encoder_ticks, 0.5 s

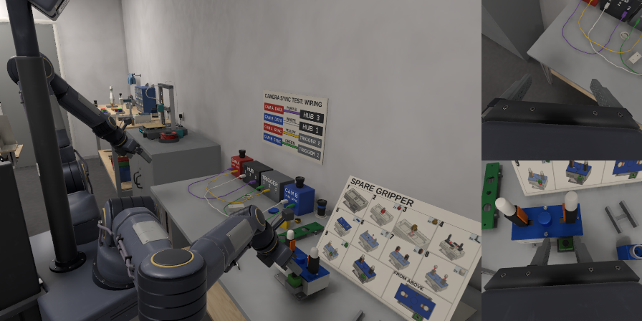R joints 111 62 92 130 62 -51 53, 377 -453 968, 62 -20 -76, -31 -95 0, 42. L joints -108 10 -134 131 21 8 140, 410 356 1101, 66 12 -75, 18 -98 0, 110. Torso joints 591. Base. Camera -255 -834 1497, 71 64 -30, 67 -74 0
3312,2758,3089,3532,2749,1466,2647,42,817,2167,520,3536,2289,2143,3636,110,591,0,0,2048

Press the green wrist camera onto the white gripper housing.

3265,2622,3280,3552,2964,1411,2650,80,818,2167,521,3537,2288,2142,3636,110,591,0,0,2048
